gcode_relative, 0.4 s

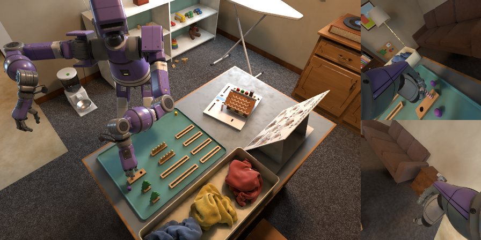R 458 -367 1002, 0 0 -100, 90 -43 0, 34, tips 15 22 125, 24 71 126, 6 71 125, -10 40 66. L 658 95 903, 2 2 -100, -93 -37 -3, 3, tips 14 -36 124, 24 -55 126, 6 -53 124, -10 -42 56. Base. Camera 1143 317 1816, -65 1 -76, 1 100 -1

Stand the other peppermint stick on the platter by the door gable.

T1 G91 G1 X0.0 Y0.0 Z0.0 A0.0 B0.0 C0.0 S33.7
T2 G91 G1 X-16.8 Y26.7 Z43.6 A0.0 B0.0 C0.0 S0.0
